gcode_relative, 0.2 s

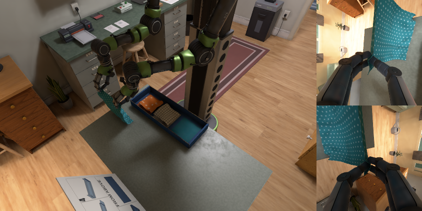R 615 -169 203, 65 10 -76, 76 2 65, 0, tips 0 -7 147, 12 5 147, -12 4 148. L 609 4 202, 62 -30 -72, -76 -2 -65, 0, tips 0 6 146, 12 -5 148, -12 -5 147. Base. Camera 848 657 950, -39 -51 -77, -74 67 -7

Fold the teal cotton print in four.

T1 G91 G1 X14.9 Y0.3 Z-8.2 A0.2 B0.7 C0.0 S0.0
T2 G91 G1 X15.1 Y1.1 Z-8.3 A0.1 B0.6 C0.0 S0.6
